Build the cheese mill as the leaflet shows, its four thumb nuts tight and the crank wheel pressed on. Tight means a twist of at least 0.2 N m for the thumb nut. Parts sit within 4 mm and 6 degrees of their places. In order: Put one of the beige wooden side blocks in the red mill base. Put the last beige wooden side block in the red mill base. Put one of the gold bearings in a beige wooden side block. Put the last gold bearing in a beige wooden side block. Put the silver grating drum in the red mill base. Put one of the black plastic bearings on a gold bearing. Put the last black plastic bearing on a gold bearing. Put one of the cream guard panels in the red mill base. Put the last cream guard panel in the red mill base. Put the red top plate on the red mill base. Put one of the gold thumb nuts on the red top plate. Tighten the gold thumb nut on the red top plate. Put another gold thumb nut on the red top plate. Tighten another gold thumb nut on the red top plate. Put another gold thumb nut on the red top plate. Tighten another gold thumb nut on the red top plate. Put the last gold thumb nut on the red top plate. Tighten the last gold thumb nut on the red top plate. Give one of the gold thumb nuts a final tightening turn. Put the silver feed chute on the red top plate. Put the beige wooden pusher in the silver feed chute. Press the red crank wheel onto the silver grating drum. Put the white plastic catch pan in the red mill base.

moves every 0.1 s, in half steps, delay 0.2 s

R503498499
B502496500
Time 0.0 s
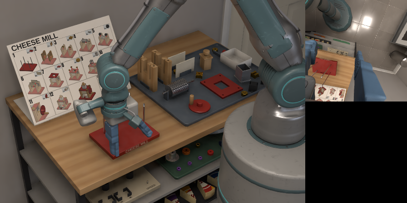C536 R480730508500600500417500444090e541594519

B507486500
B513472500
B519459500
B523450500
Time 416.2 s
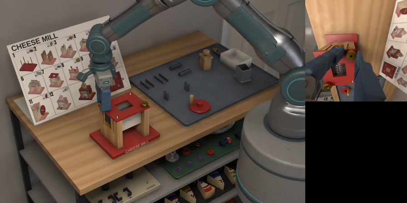C536 R462755598497599510468490594034e541637578

R493498496499430502500
R493498492499422502500
R495496490500420500500
R495496488500420500500
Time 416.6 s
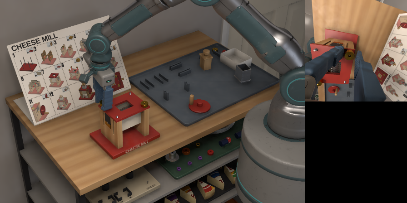C536 R460755598494599508437490577034e542637578

R495496488500422500500
R497496488498422501500
R501496487499420503500
R502496487501420502500
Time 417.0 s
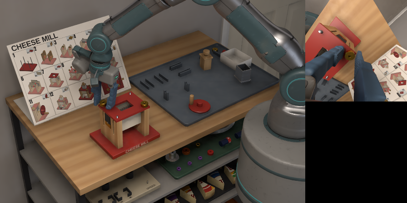C536 R458755596491600504405490531034e542637578

R504496487500422500500
R506498488500422500500
R508498489500422500500
R510496488500420500500
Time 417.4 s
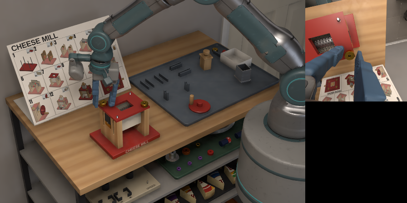C536 R458755593490599498404490475034e542636579

R510496489498420499500
R511498491498422499500
R512498492500422500500
R513498494498422501500
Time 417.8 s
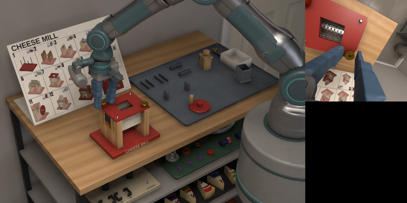C536 R459755591493599492433490426034e541637580

R514496496498420501500
R514496498500420500500
R514496498500422500500
R516498500500422500500
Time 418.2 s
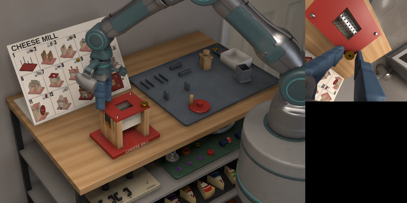C536 R461755590498599489484489402034e541638580

R516498502500422500500
R516498504500420500500
R513496504501420498500
R513496506500422500500
